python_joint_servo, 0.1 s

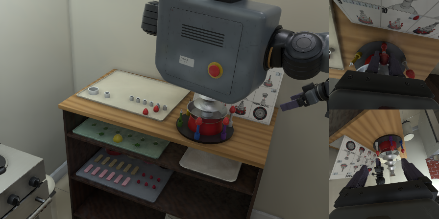R joints -53 116 19 126 -8 21 60, 376 -182 269, 7 76 -64, -100 9 0, 94. L joints 76 33 -98 86 -73 -11 -27, 500 196 124, 1 0 -100, 19 -98 0, 28. Torso joints 609. Base. Camera -896 -429 861, 73 48 -49, 58 -81 7
right.servo_j([-0.924, 2.030, 0.323, 2.195, -0.148, 0.367, 1.043])
right.gripper.move(0.094)
left.servo_j([1.329, 0.584, -1.715, 1.503, -1.278, -0.189, -0.470])
left.gripper.move(0.028)
torso.move(0.609)
base.move(0.000, 0.000, 0.000)

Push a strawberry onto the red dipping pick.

left.servo_j([1.324, 0.582, -1.718, 1.493, -1.271, -0.190, -0.478])
left.gripper.move(0.023)
